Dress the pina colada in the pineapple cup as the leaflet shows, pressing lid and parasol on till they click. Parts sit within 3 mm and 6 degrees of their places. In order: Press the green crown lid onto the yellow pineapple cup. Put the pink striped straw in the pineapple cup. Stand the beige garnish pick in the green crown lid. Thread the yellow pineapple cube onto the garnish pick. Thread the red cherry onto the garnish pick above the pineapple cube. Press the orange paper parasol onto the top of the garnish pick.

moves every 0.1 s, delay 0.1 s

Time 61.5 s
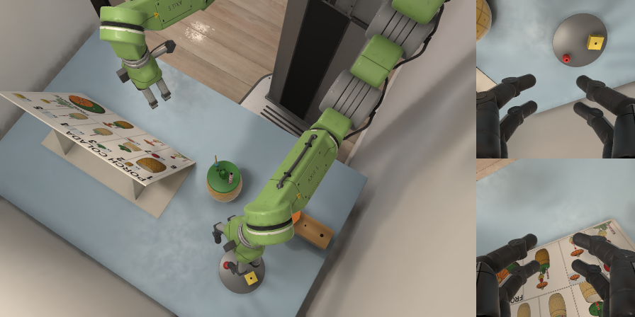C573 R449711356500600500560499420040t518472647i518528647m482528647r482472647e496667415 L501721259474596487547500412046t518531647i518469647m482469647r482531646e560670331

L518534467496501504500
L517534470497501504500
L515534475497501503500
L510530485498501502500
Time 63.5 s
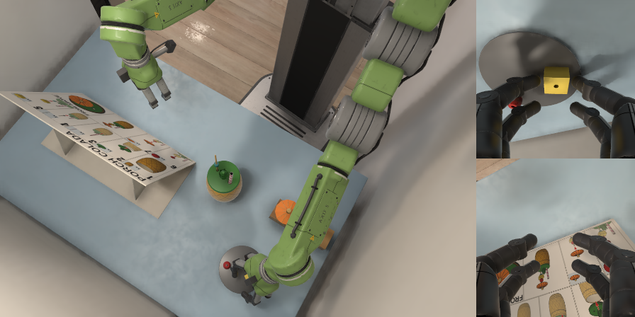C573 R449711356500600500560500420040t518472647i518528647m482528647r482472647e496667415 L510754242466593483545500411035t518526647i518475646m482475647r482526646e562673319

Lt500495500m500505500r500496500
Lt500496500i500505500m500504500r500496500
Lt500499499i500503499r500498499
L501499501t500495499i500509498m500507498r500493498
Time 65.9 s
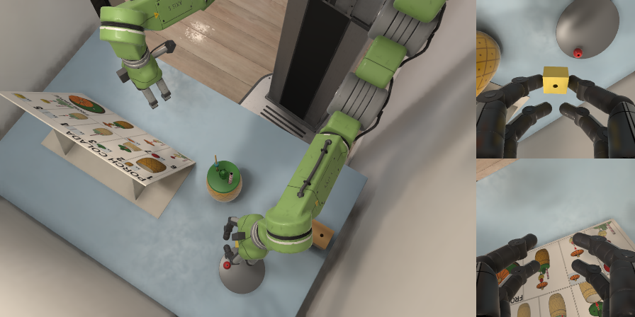C573 R449711356500600500560500420040t518472647i518528647m482528647r482472647e496667415 L501721266462593498502499400023t518519646i518480646m482489644r482512644e565674332

L488464538501519500500
L488464539501519500500t500494498i500509498r500501500
L488465539501519499500t500496499i500506499m500498501r500503501
L488465539501519499500t500497499i500505499m500496501r500505502
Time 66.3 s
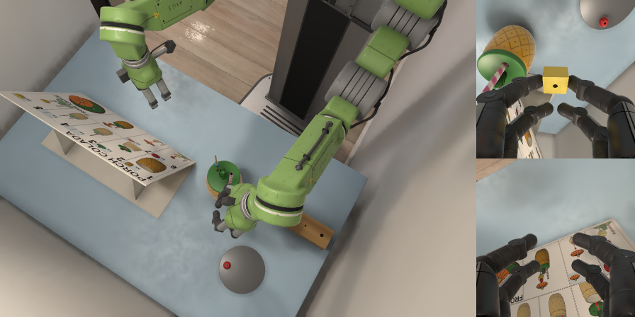C573 R449711356500600500560500420040t518472647i518528647m482528647r482472647e496667415 L496706282463593508476499403023t518519646i518480646m482490644r482511644e563670337

L488467539501519500500t500498500i500504499m500495502r500505502
L488468539501519500500t500498499i500503499m500495501r500505501
L489469538502519500500t500498499i500502499
L490470537502519499500t500499499m500497500
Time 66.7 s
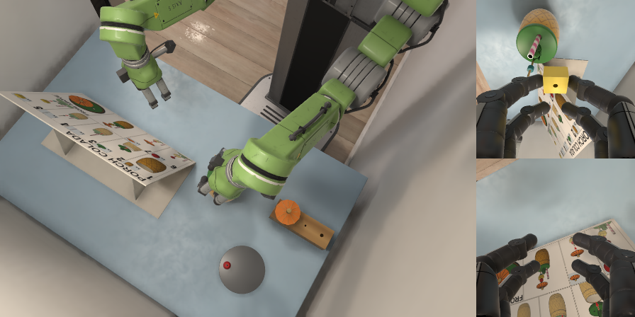C573 R449711356500600500560500420040t518472647i518528647m482528647r482472647e496667415 L491693298467593517451499413024t518519647i518479647m482485645r482516645e561664340

L491474532501517499500t500496498i500506498m500502499r500498499
L493480526500514500500t500493498i500510497m500506498r500494498e494479506
L496490518501509500500m500507498r500493498
L498501510501505500500t500496499i500507498m500502500r500498500
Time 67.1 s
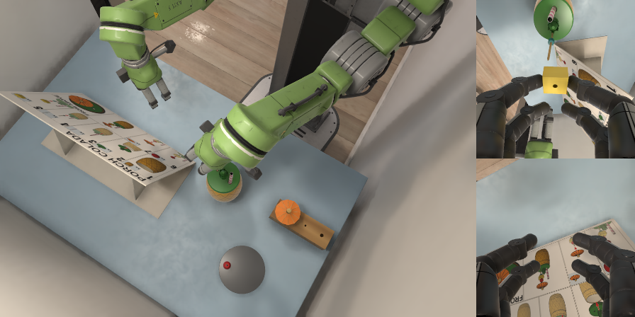C573 R449711356501600500560499420040t518472647i518528647m482528647r482472647e496667415 L487683310472593524433499426023t518519646i518480646m482487644r482514644e558655343

L500507504t500498499i500505499m500497501r500503501
hold
Lt500497499
L501499501i500504499
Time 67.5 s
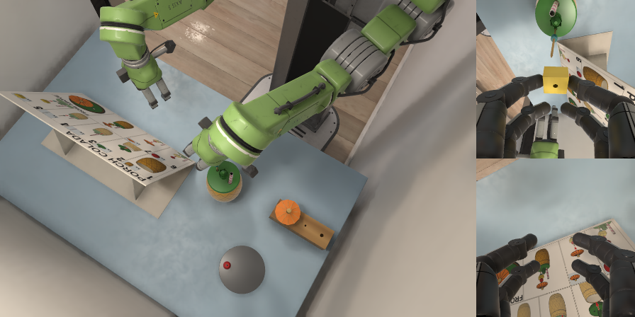C573 R449711356500600500560500420040t518472647i518528647m482528647r482472647e496667415 L487685312473593526431500428024t518519646i518480646m482486645r482515645e558655344

hold
L502504503
L503513504
L504519505
L503519504
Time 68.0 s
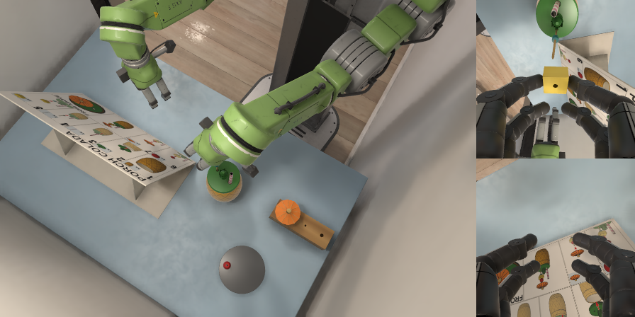C573 R449711356500600500560499420040t518472647i518528647m482528647r482472647e496667415 L487687313473593526431500428024t518519646i518480647m482486645r482515645e558657344

L502515502
L501509501
L501506501
L501504501
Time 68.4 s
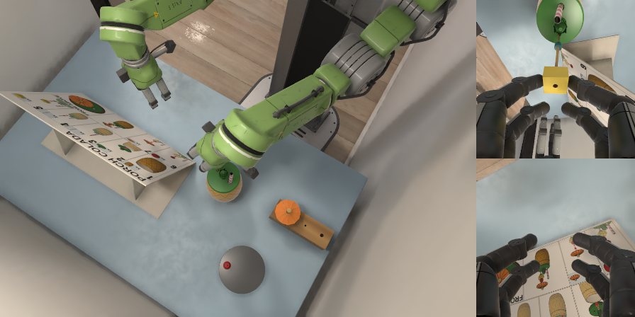C573 R449711356500600500560500420040t518472647i518528647m482528647r482472647e496667415 L488694314473593526431500428024t518519646i518480647m482485645r482515645e560661345

L501503501
L501503501
hold
L501501500
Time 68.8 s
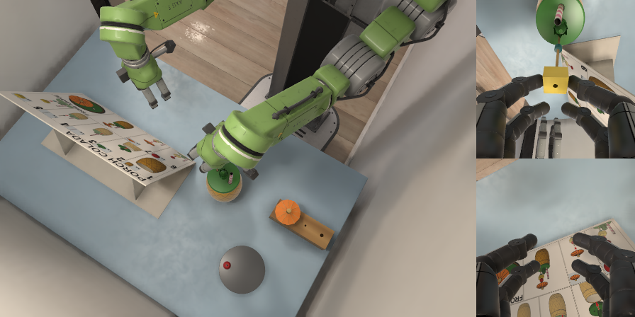C573 R449711356500600500560499420040t518472647i518528647m482528647r482472647e496667415 L488696314473593526431500428024t518519646i518480647m482485645r482515645e560662346

hold
hold
hold
L501504501
L501509500
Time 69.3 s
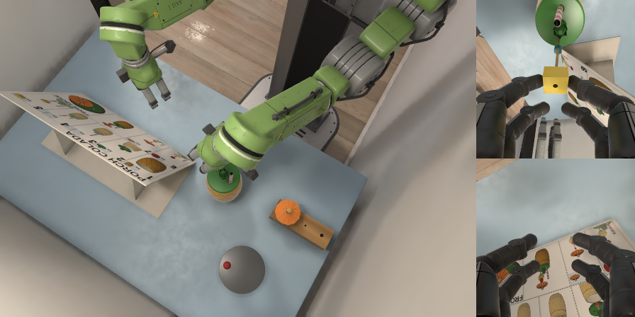C573 R449711356500600500560500420040t518472647i518528647m482528647r482472647e496667415 L488696313473593526431500428024t518519646i518480647m482485645r482515645e560663346

L502513499
L502516498
L502517498
L501516498
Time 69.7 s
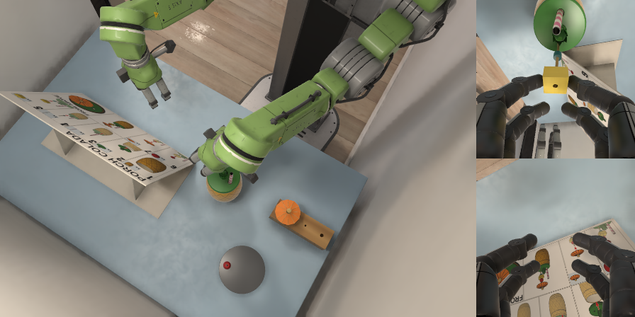C573 R449711356500600500560499420040t518472647i518528647m482528647r482472647e496667415 L488702313473593526431500428024t518519646i518480647m482485645r482515645e560666346

L501515498
L501513499t500497499i500503499
L501508500t500499500i500501500
Lt500501500i500499500
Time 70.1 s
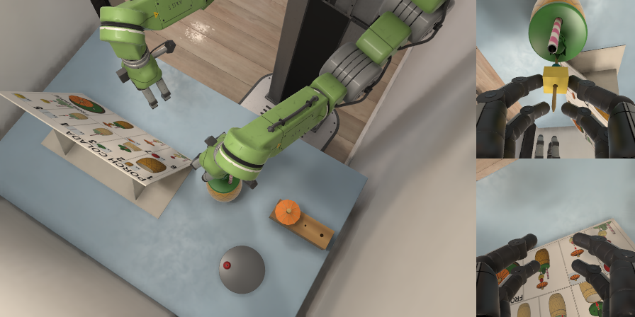C573 R449711356500600500560500420040t518472647i518528647m482528647r482472647e496667415 L488709312473593526431500428024t518519646i518479647m482485645r482515645e561669346

Lt500502500i500499500m500498500r500502500
Lt500502500i500498500m500497500r500503500
L501499501t500503500i500497500m500496500r500504500
Lt500506500i500494500m500492501r500507501
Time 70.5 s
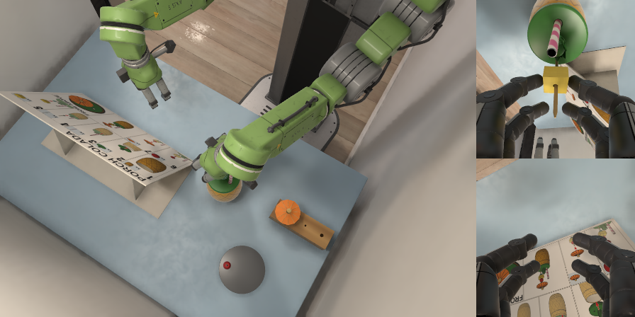C573 R449711356500600500560499420040t518472647i518528647m482528647r482472647e496667415 L488709312473593526431500428027t518521646i518478647m482484645r482517645e561669346

Lm500491501r500508501
Lt500504500m500492501r500508501
Lm500494501
Lr500503501
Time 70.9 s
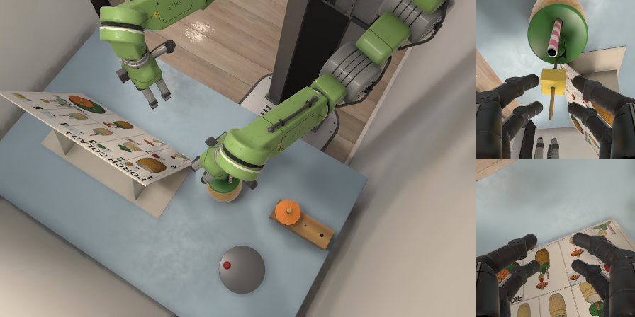C573 R449711356500600500560500420040t518472647i518528647m482528647r482472647e496667415 L488709312473593526431500428038t518527646i518473647m482476646r482525646e561669346

hold
hold
L501487501
L501475501
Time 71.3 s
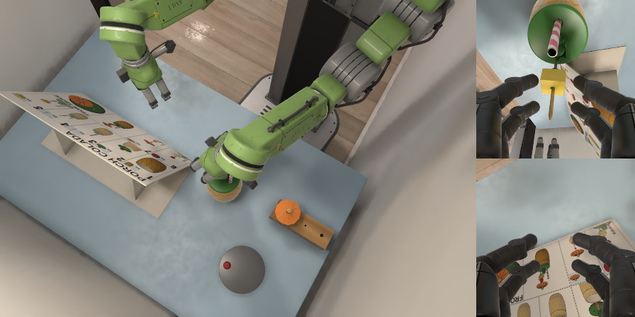C573 R449711356500600500560500420040t518472647i518528647m482528647r482472647e496667415 L488709312473593526431500428039t518528646i518472647m482472646r482528647e561669346

L501466500
L501465499500499500500i500501500m500501500r500499500
L502473494500497500500t500499500
L504484487500493500500
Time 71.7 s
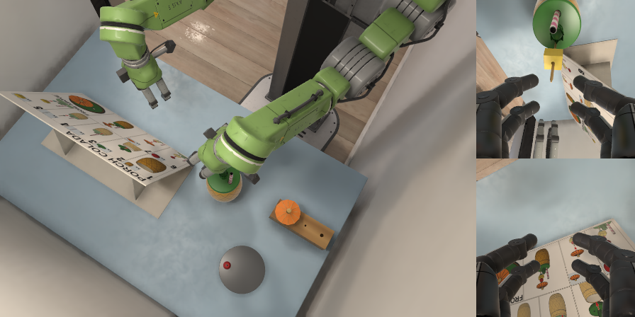C573 R449711356500600500560499420040t518472647i518528647m482528647r482472647e496667415 L488695311472593525432499427039t518528646i518472647m482473646r482527647e560663345

L506495477500488500500
L508502469500484500500
L508507467500483500500
L507511468500482500500
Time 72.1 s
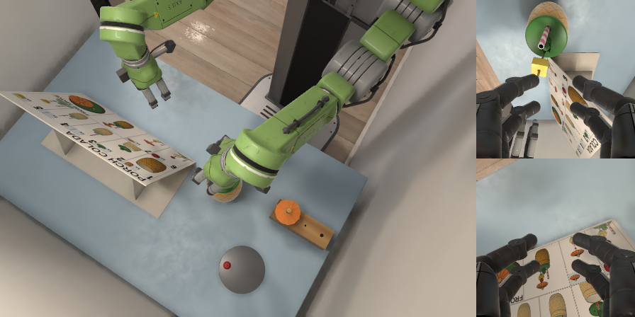C573 R449711356500600500560499420040t518472647i518528647m482528647r482472647e496667415 L490694300468593520447500415038t518527646i518473647m482473646r482527647e560661342

L505514470500482500500
L505517471499481500500
L504519472499481500500
L504521473499481500500
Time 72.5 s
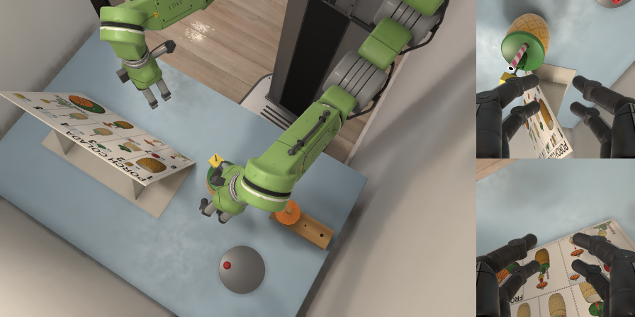C573 R449711356500600500560500420040t518472647i518528647m482528647r482472647e496667415 L492701287465593512471501404038t518527646i518473647m482473646r482527647e561664338

L503523473499481501500
L502524474499482501500
L502525475499482500500
L502526475499481500500
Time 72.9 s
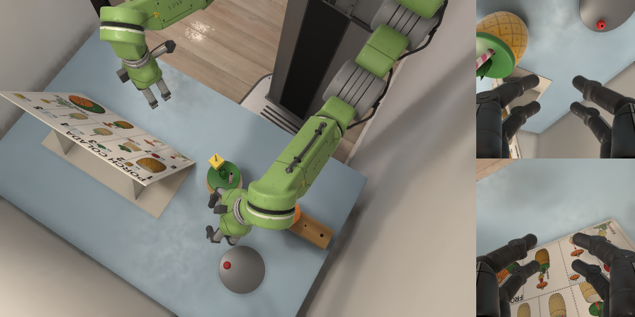C573 R449711356500600500560500420040t518472647i518528647m482528647r482472647e496667415 L493711275463593502497501400038t518527646i518473647m482473646r482527647e561667335

L502526476498481500500
L501526477498482500500
L501526477499481500500
L501526477499481500500
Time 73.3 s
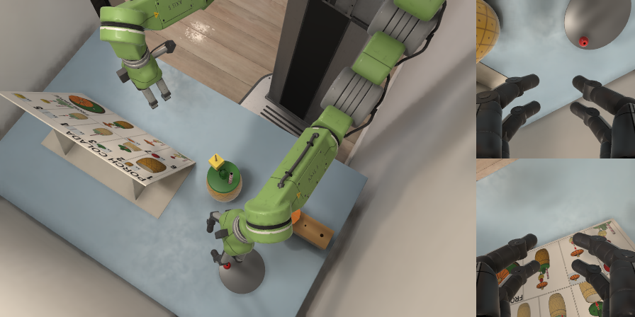C573 R449711356500600500560500420040t518472647i518528647m482528647r482472647e496667415 L493722264464593492523501403038t518527646i518473647m482473646r482527647e561670333

L501526478499481500500
L501526478499482500500
L501528479499483500500
L501529482498484501500
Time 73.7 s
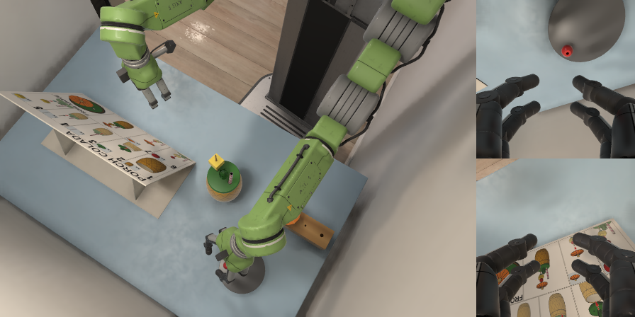C573 R449711356500600500560500420040t518472647i518528647m482528647r482472647e496667415 L494733254468593483548501412038t518527646i518473647m482473646r482527647e558670329

L501527489498489500500
L501522495499495500500
L501512500
L501504501
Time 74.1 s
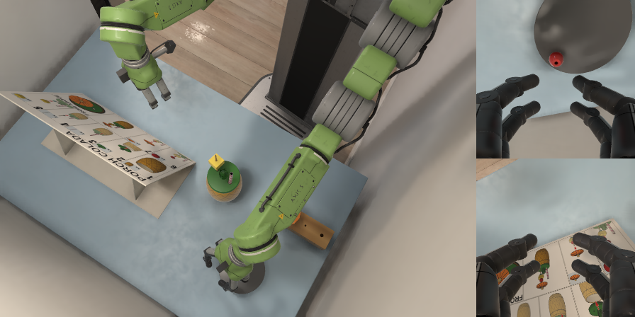C573 R449711356500600500560500420040t518472647i518528647m482528647r482472647e496667415 L494744249470593479559500419038t518527646i518473647m482473646r482527647e556670325

hold
hold
L500510502t500498500i500503500m500502500r500497500
L500520502i500504499m500503499r500496499
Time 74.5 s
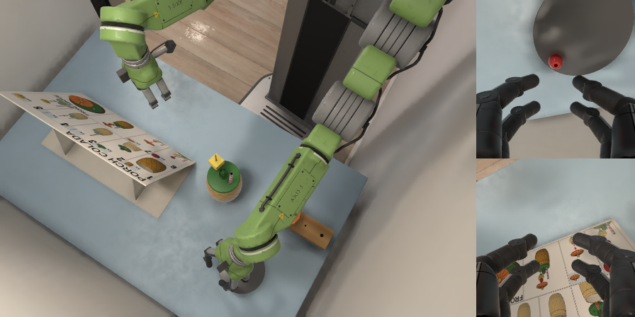C573 R449711356500600500560500420040t518472647i518528647m482528647r482472647e496667415 L494744249470593478559500419038t518527646i518473647m482473646r482527647e556670325

L501524501t500494499i500509498m500509498r500491498
L501520501t500499500i500501500m500501500r500499500
L501512501t500497499i500505499m500504499r500495499
Lt500501501i500497501m500498501r500503501
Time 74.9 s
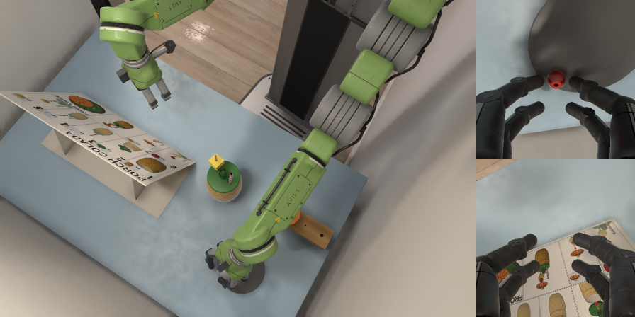C573 R449711356500600500560500420040t518472647i518528647m482528647r482472647e496667415 L494754249470593478559500419028t518523646i518479646m482478646r482521646e555671323

hold
Lt500499501i500500501m500500501r500499501
Lt500496501i500503501m500503501r500496501
Lt500495500
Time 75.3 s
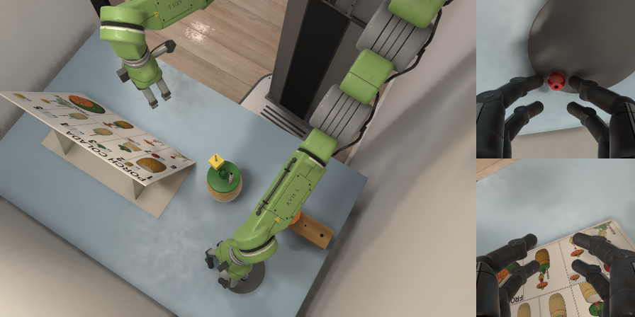C573 R449711356500600500560499420040t518472647i518528647m482528647r482472647e496667415 L494754249470593478559500419028t518522647i518478646m482478646r482522647e555670323

Lt500494500i500505500m500505500r500495500
Lt500495500i500505500m500505500r500495500
Lt500498499i500504499m500504499r500496499
L501499501t500494498i500508497m500508497r500491497
